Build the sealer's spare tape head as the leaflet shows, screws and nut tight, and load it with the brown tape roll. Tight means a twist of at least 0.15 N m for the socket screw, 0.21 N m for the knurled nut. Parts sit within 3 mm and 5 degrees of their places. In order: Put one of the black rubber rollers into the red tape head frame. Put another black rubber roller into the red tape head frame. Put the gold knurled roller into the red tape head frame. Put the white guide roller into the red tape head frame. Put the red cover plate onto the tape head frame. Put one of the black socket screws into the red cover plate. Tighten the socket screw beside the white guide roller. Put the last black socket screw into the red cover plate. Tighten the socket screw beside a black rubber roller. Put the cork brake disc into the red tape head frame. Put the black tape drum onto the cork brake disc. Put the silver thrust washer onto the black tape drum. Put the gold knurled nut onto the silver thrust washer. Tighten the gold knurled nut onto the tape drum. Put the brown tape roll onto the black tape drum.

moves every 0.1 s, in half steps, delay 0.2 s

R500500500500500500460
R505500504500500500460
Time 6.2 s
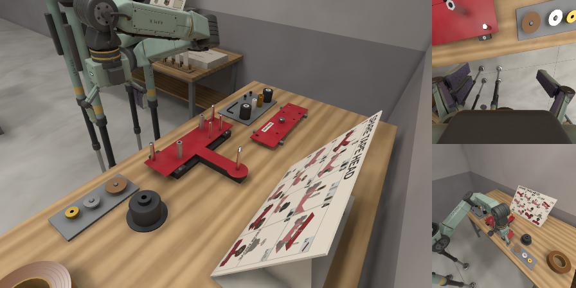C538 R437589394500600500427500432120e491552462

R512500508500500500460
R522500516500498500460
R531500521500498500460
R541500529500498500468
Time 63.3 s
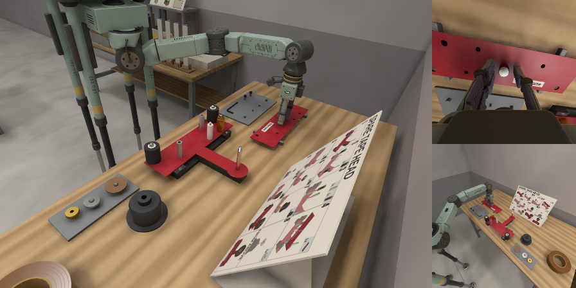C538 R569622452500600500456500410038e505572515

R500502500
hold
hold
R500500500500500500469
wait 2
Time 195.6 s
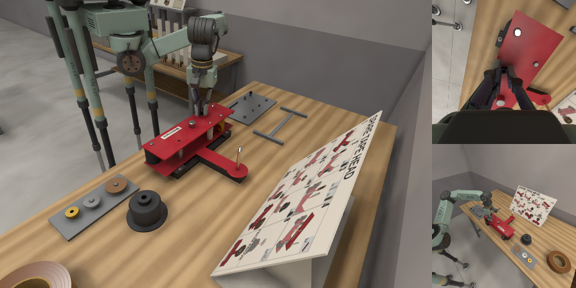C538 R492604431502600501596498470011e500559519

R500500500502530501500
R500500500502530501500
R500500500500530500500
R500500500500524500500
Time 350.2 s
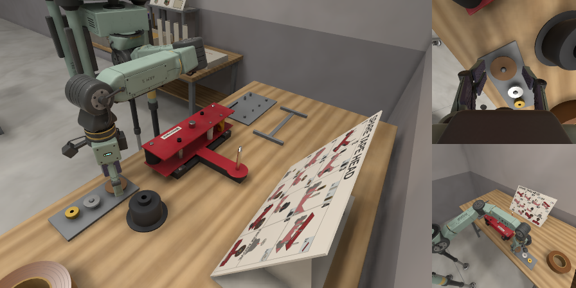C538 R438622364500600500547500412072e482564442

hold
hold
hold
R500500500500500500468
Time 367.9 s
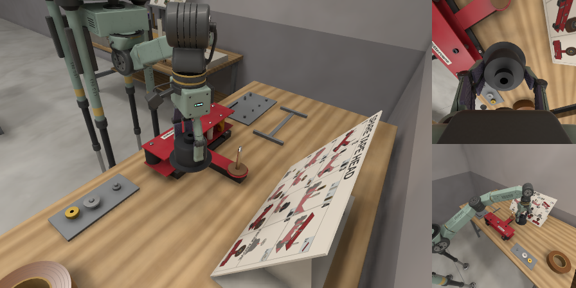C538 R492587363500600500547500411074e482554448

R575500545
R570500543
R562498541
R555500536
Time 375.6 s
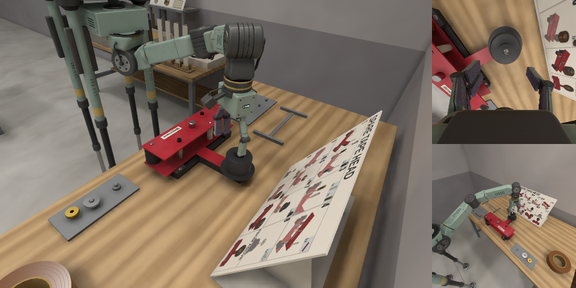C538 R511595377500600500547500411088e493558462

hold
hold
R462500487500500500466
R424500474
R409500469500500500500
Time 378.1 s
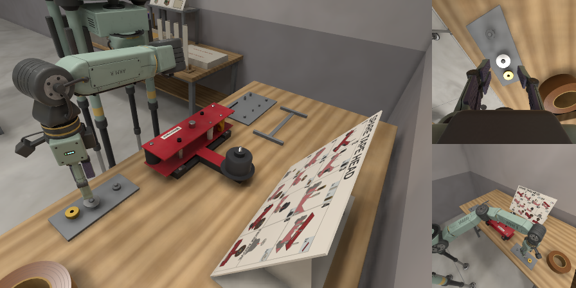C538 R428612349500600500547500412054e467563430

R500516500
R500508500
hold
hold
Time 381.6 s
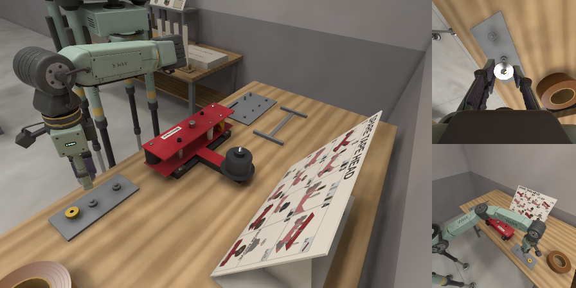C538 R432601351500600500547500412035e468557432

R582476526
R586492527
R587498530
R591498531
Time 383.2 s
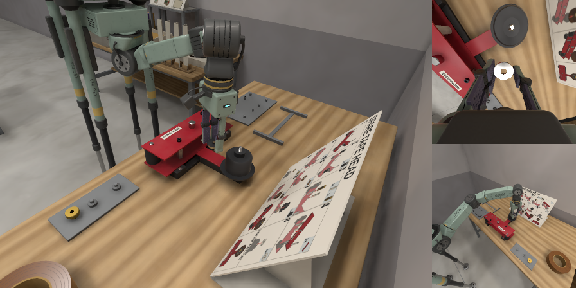C538 R504594376499600500547500412035e492558462

R557504518
R538512511
R523520506
R510520501
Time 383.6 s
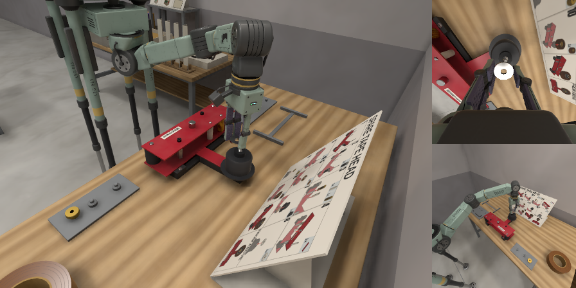C538 R519596380500600500547500412035e494559464

R502514501
R500506500
R500502500
hold
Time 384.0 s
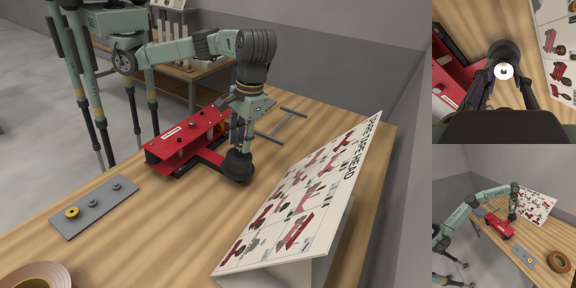C538 R520599381500600500547500412035e495561464

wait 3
R498502499
R498504499
R500506500
R500506500
R500508500
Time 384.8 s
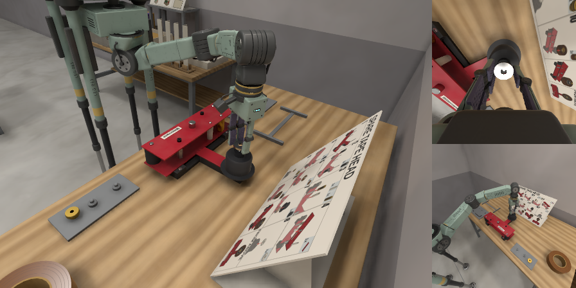C538 R520600381500600500547500412035e495561464

R500506500
R501506498
R501506498
R500506500
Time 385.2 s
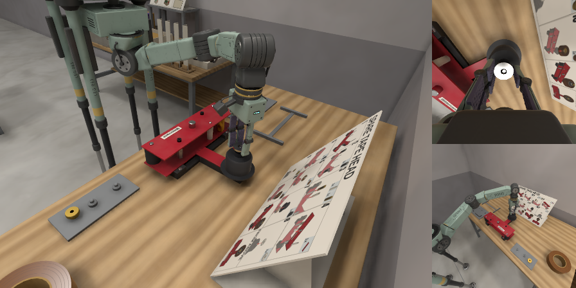C538 R520601380500600500547500412035e495562465

R500506500
R500504500
R500506500
R500506500
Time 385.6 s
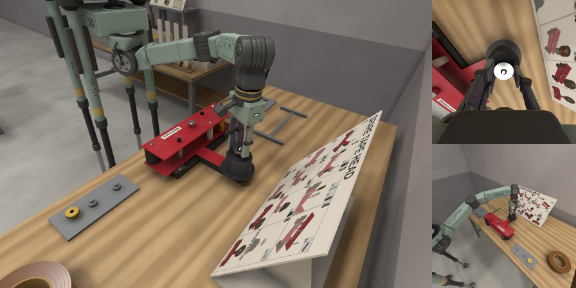C538 R520603380500600500547500412035e496562465

hold
hold
hold
R500500500500500500515
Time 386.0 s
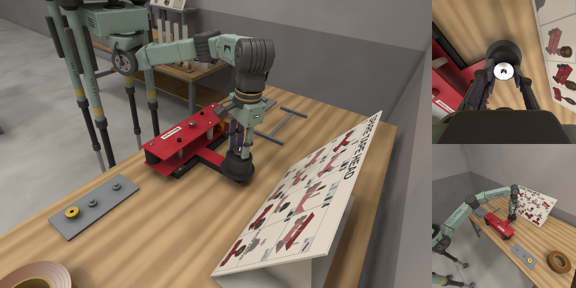C538 R520603380500600500547500412035e496563465

R500500500500500500512
hold
hold
hold
hold
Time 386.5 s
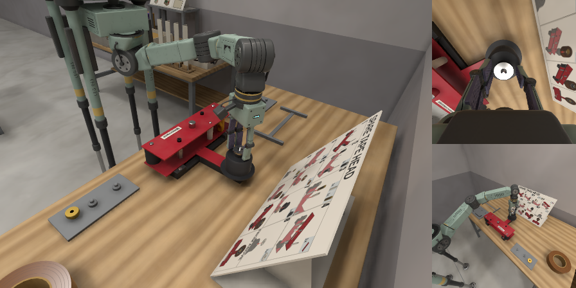C538 R520603380500600500547500412047e496563465

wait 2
R500490500
R500478500
R498464499
R492460497
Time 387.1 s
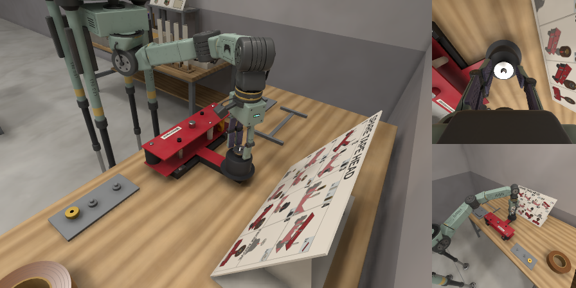C538 R520601380500600500547500412047e495562464

R472468490
R451482481
R433492473
R424500468
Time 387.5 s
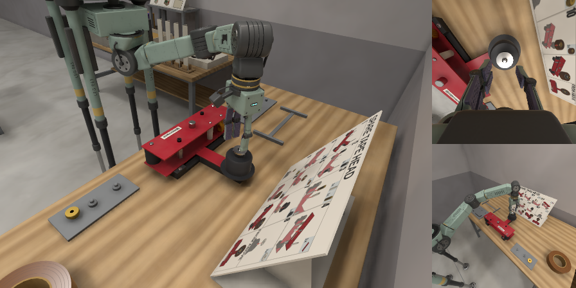C538 R516595379500600500547500412047e494559463

R419500466
R419500466
R418500468
R419500470
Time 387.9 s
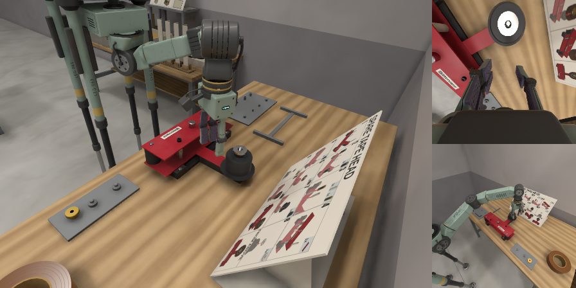C538 R499594372500600500547500412047e491558459

R417502469
R416502469
R413504470
R413506470
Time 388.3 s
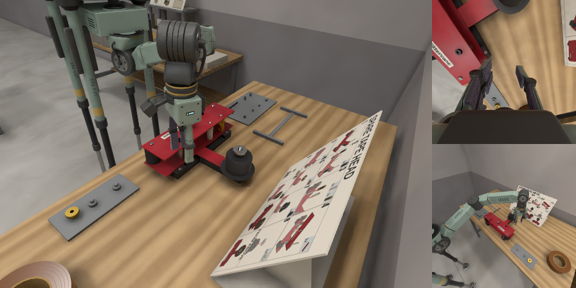C538 R482595365500600500547500412047e487557453

R416504469
R418500468
R418500468
R416500469
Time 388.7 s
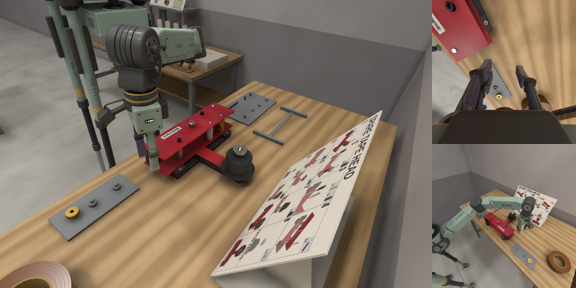C538 R463595358500600500547500412047e481557445

R414502468
R418502468
R419502470
R419504470
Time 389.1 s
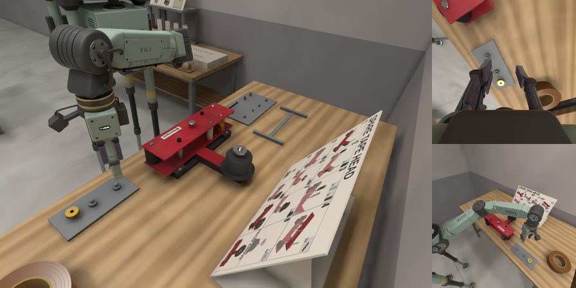C538 R444596351500600500547500412047e471556436

R419516470
R426530470
R443546476
R463556485
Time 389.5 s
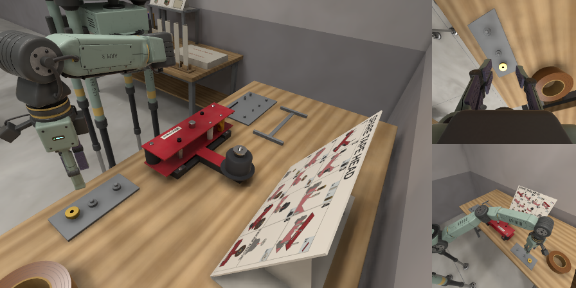C538 R425599343500600501547500412047e457558425

R479560493
R490556499
R496548499
R498538499
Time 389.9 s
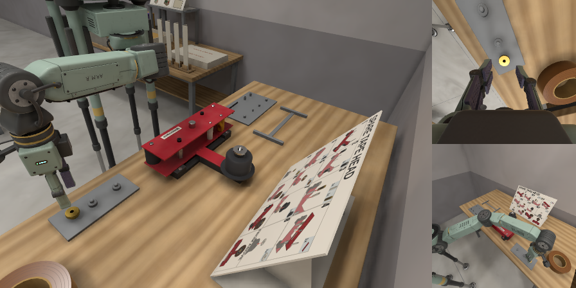C538 R419610341500600500547500412047e455563423

R500526500
R502516501
R502508501
hold
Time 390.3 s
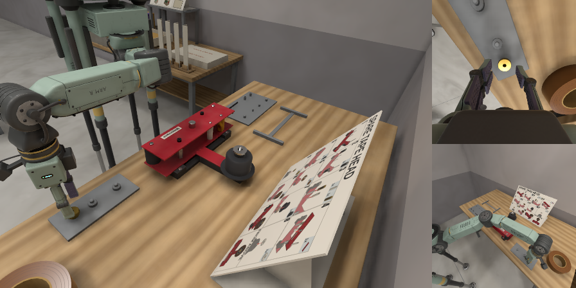C538 R419617341500600500547500412047e457567422

hold
hold
R501506498
R501514496
R503522497
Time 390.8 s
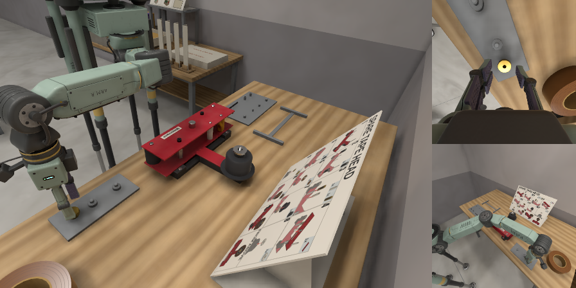C538 R419618341500600500547500412047e458567422

R503522499
R501518498
R501512498
hold
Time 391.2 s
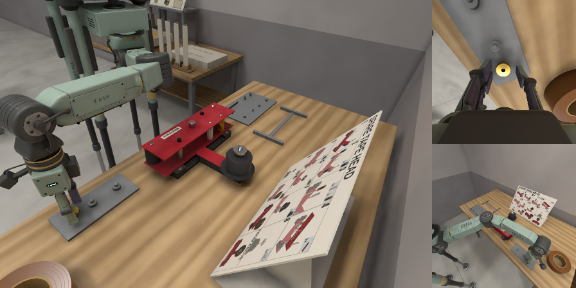C538 R420623341500600500547500412047e458569422

R500502500
hold
hold
R500500500500500500468
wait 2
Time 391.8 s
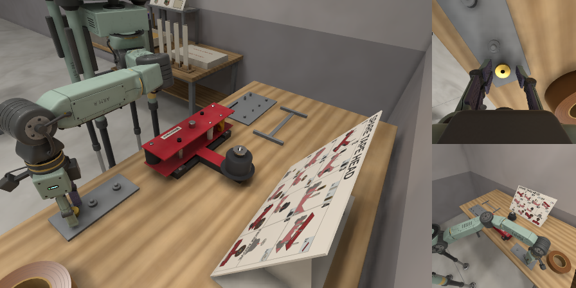C538 R420624340500600500547500412047e458570422

hold
hold
hold
hold
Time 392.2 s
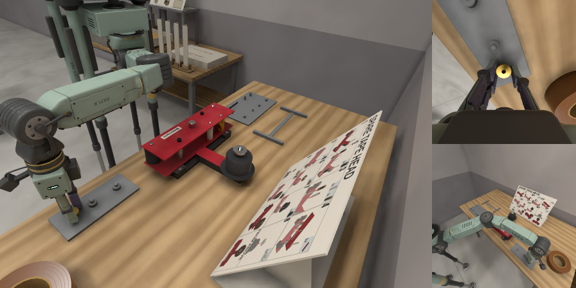C538 R420624341500600500547500412027e458570422

hold
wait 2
R499492502
R499484502
R498472499
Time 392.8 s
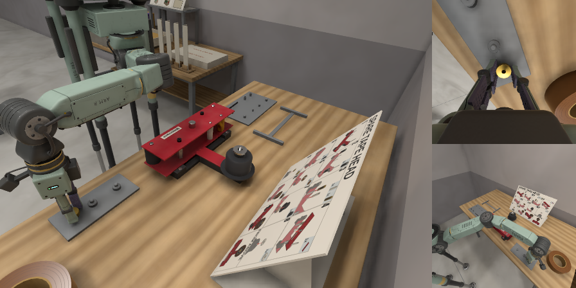C538 R420624341500600500547500412027e458570422

R498464499
R500450500
R501442503
R508432503
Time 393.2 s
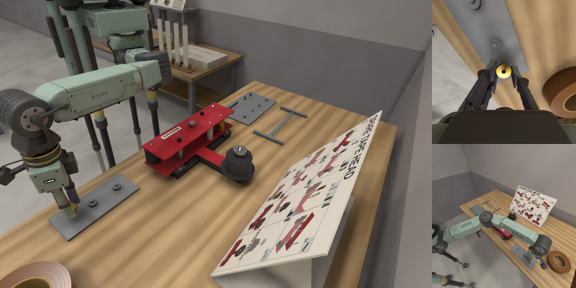C538 R419617341500600500547500412027e457566422

R517424506
R534424512
R550430520
R569446526
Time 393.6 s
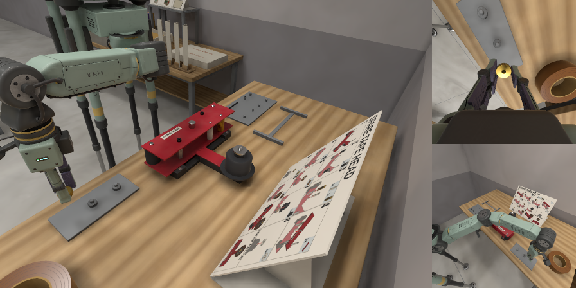C538 R422602342500600500547500412027e456559424

R576468531
R586484534
R586494534
R590496533
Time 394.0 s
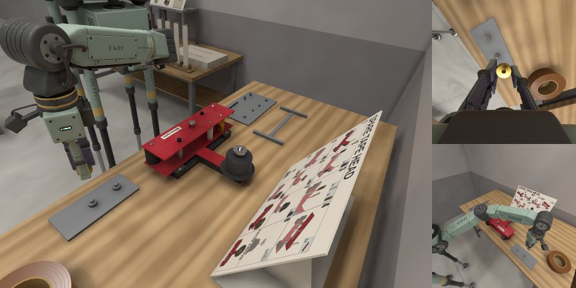C538 R437592348500600500547500412027e466555432

R589498531
R590500533
R586500534
R588500534
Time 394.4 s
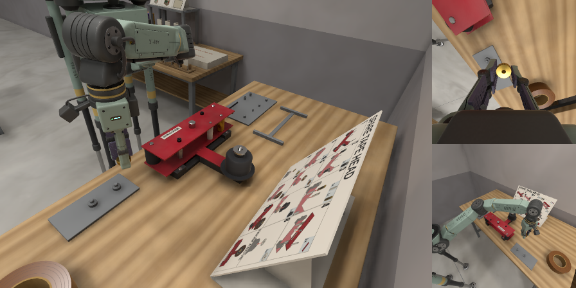C538 R457591355500600500547500412027e476555441

R584502533
R586502534
R588502534
R587500536
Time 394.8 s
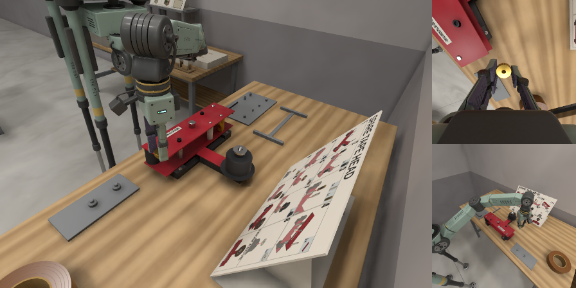C538 R473591362500600500547500412027e483555448

R586500538
R589500537
R589502535
R582502532
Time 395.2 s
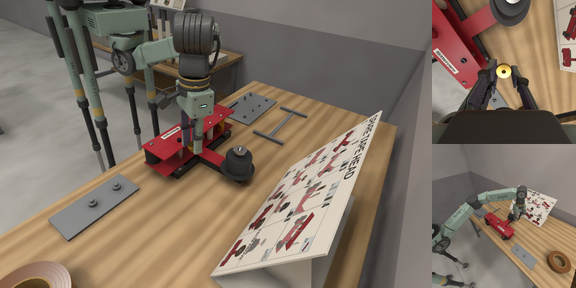C538 R495592371500600500547500412027e490556458

R574498530
R564498524
R554502521
R539512516
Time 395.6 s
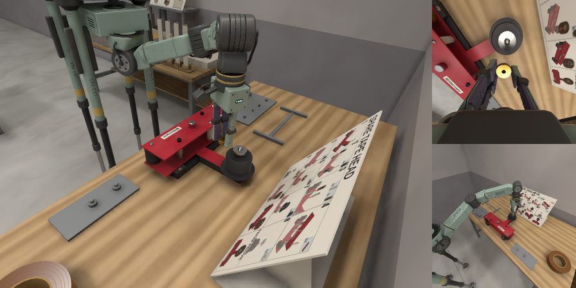C538 R510592377499600500547500412027e492557461

R526520511
R513520505
R504514499
hold
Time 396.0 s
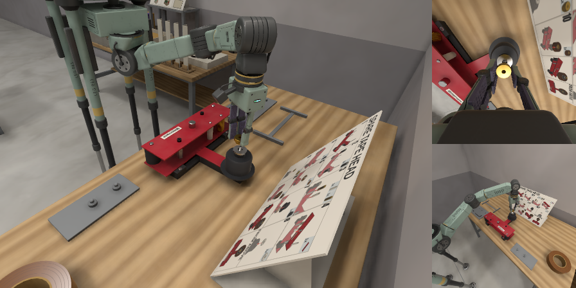C538 R520595381500600500547500412027e494559463

hold
hold
R500500500
hold
R500502500
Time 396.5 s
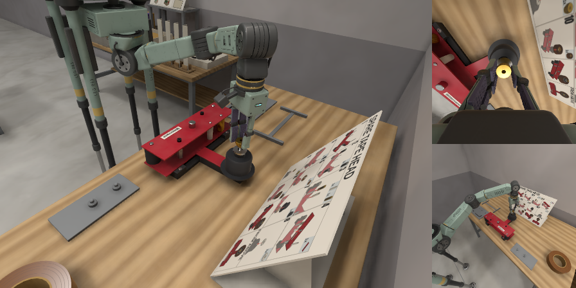C538 R520596381500600500547500412027e494560463

R500502500
R500502500
R500502500
R500504500
R500504500
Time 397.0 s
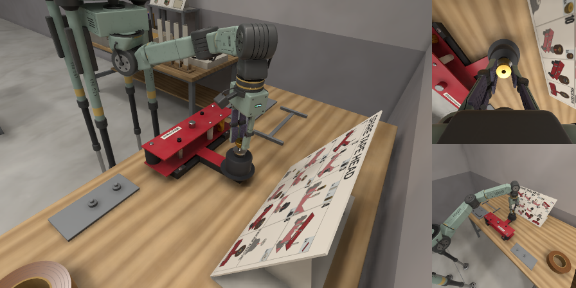C538 R520597380500600500547500412027e494560464

R500504500
hold
R500502500
R500502500
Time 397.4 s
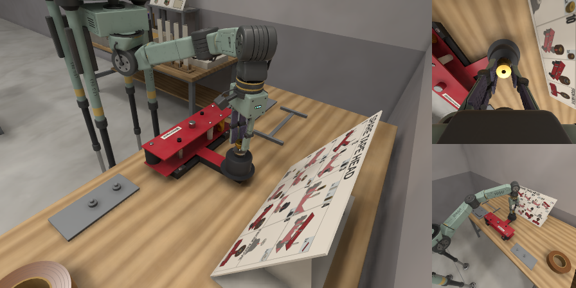C538 R520597380500600500547500412027e494560464

R502504501
R502504501
R500504500
R500502500
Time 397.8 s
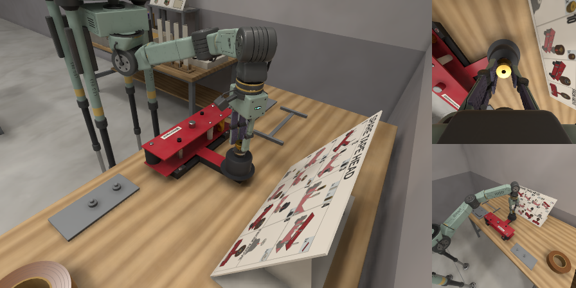C538 R520598380500600500547500412027e495561464

R500504500
hold
R500500500
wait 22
R500500500500506500500
R500500500500518500500
R500500500500528500500
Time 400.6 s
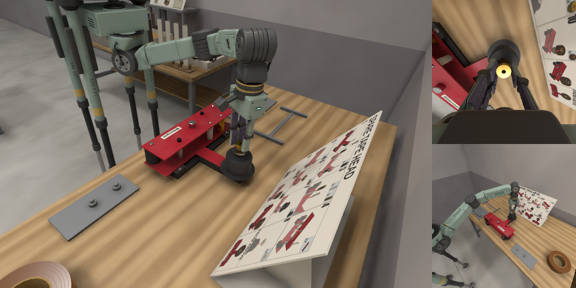C538 R520598381500600500545500411027e495561464

R500500500500530500500
R500500500500530500500
R500500500500532500500
R500500500500532500500
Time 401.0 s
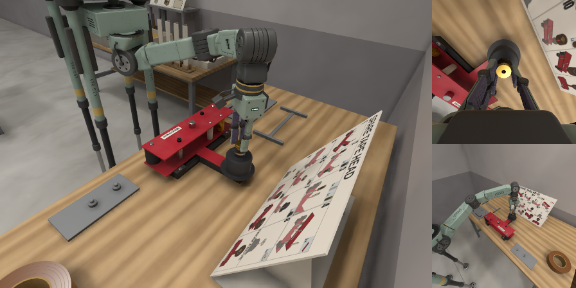C538 R520598381500600500525500403027e495561464

R500500500500530500500
R500500500500530500500
R500500500500530500500
R500500500500530500500
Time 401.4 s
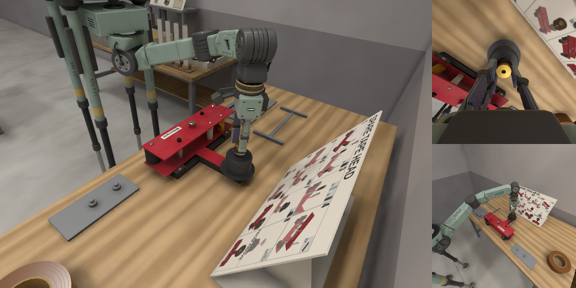C538 R520598380500600500502500400027e495562464

R500500500500530500500
R502500501500532500500
R502500501500530500500
R500500500500530500500
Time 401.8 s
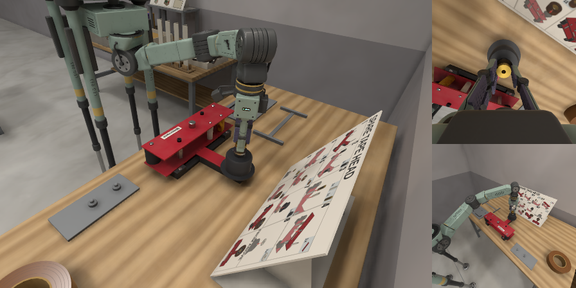C538 R520598380500600500481500402027e495562464

R500500500500530500500
R500500500500530500500
R500500500500530500500
R500500500500524500500
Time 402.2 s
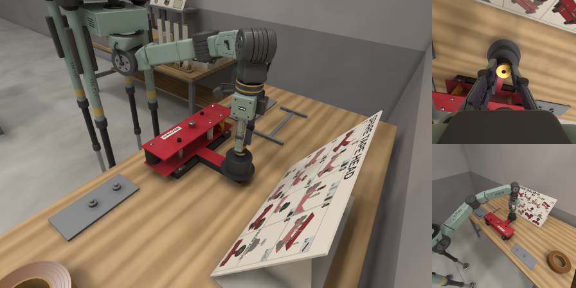C538 R520598380500600500459500409027e495562463

hold
hold
hold
R500500500500500500515
